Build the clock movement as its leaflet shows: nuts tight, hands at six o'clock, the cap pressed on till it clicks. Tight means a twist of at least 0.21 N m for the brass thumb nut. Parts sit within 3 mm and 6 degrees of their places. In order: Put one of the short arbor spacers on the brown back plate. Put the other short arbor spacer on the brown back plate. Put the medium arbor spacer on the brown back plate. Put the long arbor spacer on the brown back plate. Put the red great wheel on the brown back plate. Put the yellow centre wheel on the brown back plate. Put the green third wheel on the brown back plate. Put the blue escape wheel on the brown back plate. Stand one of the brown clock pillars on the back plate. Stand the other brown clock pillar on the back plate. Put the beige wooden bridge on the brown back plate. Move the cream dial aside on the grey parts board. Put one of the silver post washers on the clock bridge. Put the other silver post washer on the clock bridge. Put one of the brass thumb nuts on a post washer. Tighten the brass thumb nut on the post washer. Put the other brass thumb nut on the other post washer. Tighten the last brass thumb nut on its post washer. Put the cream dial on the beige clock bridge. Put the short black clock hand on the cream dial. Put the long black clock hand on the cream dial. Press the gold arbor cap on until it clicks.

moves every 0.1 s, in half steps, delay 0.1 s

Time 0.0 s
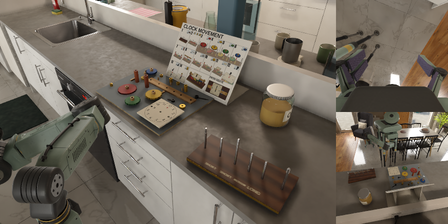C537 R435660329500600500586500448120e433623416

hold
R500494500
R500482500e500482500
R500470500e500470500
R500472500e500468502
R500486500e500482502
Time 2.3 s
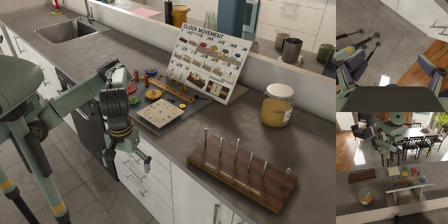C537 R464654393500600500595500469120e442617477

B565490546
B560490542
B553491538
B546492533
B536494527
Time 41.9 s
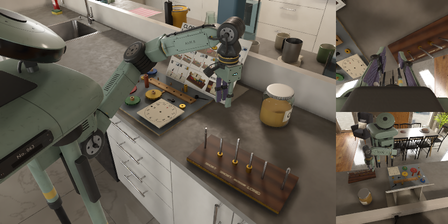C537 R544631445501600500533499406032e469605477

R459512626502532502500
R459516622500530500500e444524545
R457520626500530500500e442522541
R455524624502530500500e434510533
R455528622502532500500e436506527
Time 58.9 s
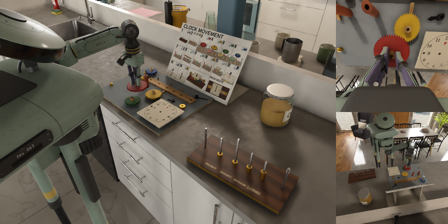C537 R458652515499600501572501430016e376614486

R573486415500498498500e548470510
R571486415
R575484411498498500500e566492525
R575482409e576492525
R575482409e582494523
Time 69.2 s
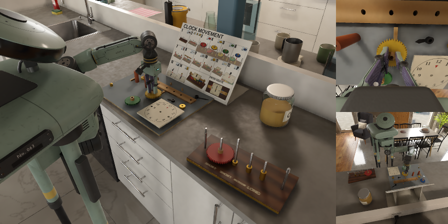C537 R475665519500600500571500429017e390625497

R539434442500498500500e532456496
R553440418e544456496
R565450403e554456496
R571462395498498500500e562460499
R569470397e566462497
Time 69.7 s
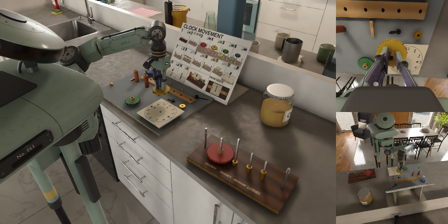C537 R488650500500600501571501430017e399613495

R569472389498498500500
R567470389500498500500e584486501
R571470391e594488499
R573470393e604492495
R573470397498498500500e606492487
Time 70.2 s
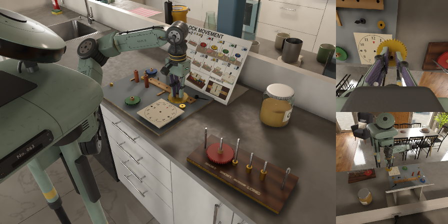C537 R506642471499600501572501431017e420606494

R573472395e606490477
R573474395500498498500e610496469
R573474389500498498500e610492459
R569476391e602488449
R567476391500498498500e605496443
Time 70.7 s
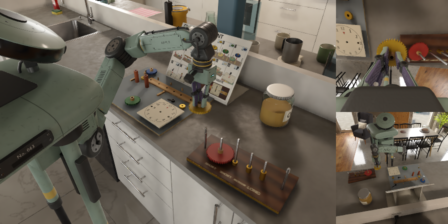C537 R526634442499600500574501432017e450603487

R567476393500498498500
R571478395
R569484403500498498500
R563492411
R549510430e547498442
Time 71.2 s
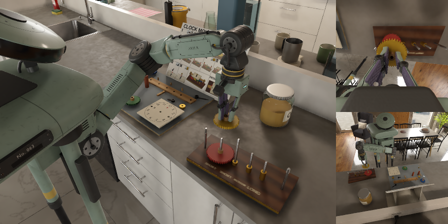C537 R544629414499600500575501434017e476601467

R534522450
R518524476
R508520494
R502512500
hold
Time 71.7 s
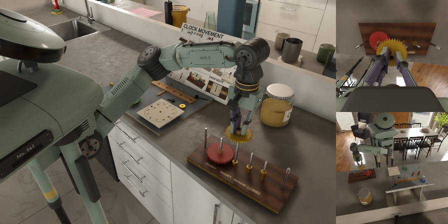C537 R550633405500600500575500434017e484602459

R502500498
hold
hold
hold
R502504500
R504506500500498500500
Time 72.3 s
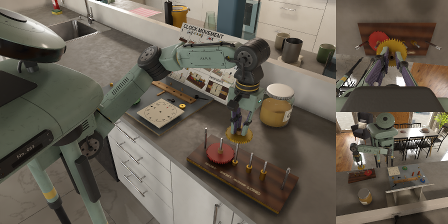C537 R550634405500600500575500434017e484602459

R502508498
R502510498
R502510500
R502510500
hold
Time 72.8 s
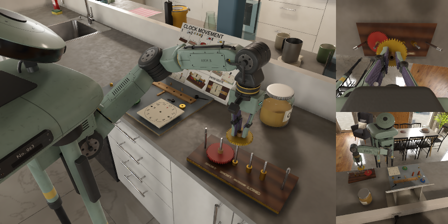C537 R551636405500600500575500434017e485603459

hold
hold
R500516500
R500534502
R500554500e500518518
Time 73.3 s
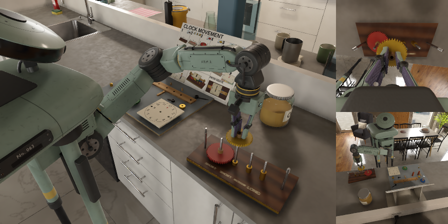C537 R551638405500600500575500434017e485604459

R500564498e502522518
R500568498e502526520
R500566500e502526518
R498554498
R498544496
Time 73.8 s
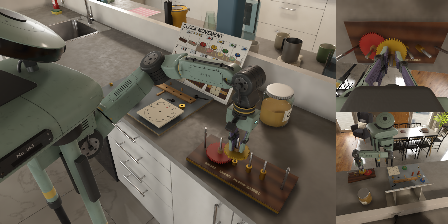C537 R551654405500600500575500434017e485610464

R498528496
R500516496498500500515
R500508496498500500512
hold
hold
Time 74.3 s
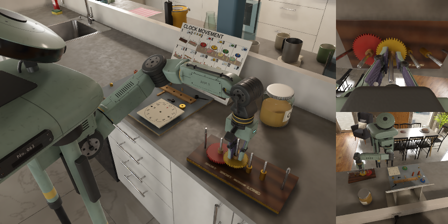C537 R551661404500600500576500435021e486613466

hold
hold
R500478500
R500454502
R498426502e494466482
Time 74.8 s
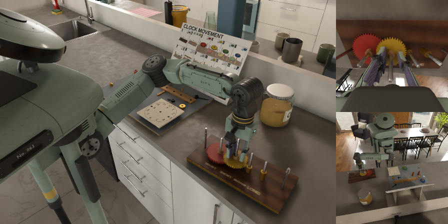C537 R551660404500600500576500435029e486613465

R498408502500500502504e492458476
R492408508e488460482
R482430522500502500500e478470502
R456456552e454480540
R425472579e427488569
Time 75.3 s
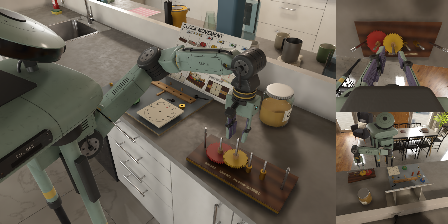C537 R549639406500600500575500434033e483604462

R411492591500502500500e413502585
R405506595e405512587
R405514595e401520581
R405516593e399526571
R405516597500502504500e395532565
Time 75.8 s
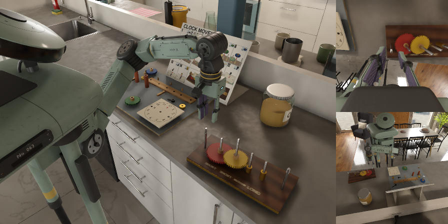C537 R526637429501600500574499433033e459605483

R405518601
R407522595500502502500
R409524587e378520531
R409524591502502502500e370514519
R409520593e368506503
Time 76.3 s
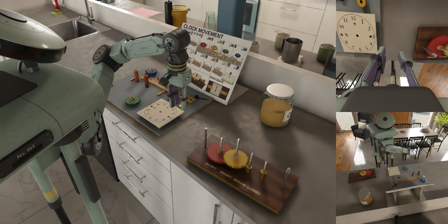C537 R502642454501600499573499432033e429614498

R407520597500502502500e364510493
R405516595500502502500e368506481
R403514595e370500467
R405514595e382502461
R413518595500502502500e398502457
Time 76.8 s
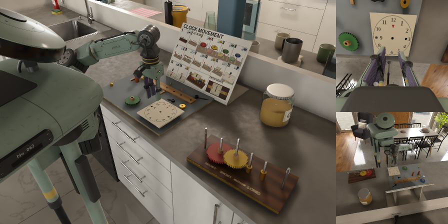C537 R477646479500600500572499431033e393616495

R419522593e416508461
R417524587502502502500e424504457
R423528573e436510463
R443538555e452512472
R466544538e470498476
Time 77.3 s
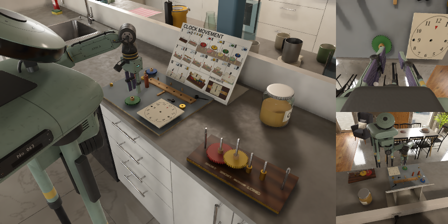C537 R454652503500600499571500430033e370618484

R486538520e482494484
R496524506e492498494
R502514498e498504500
Re500502500
R502502500
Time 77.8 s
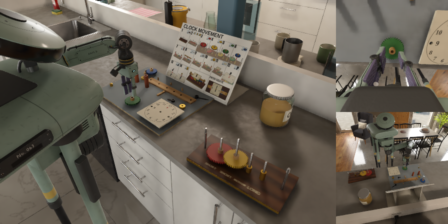C537 R450661507499600500571500430033e366619481

hold
hold
hold
R500510502
R500520502500502498500
R500524502
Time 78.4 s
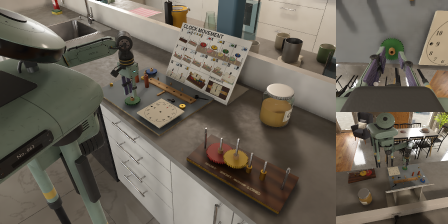C537 R450662508499600500571501430033e366619481

R500522502500500500500
R502516500
R502510500
R500504500
hold
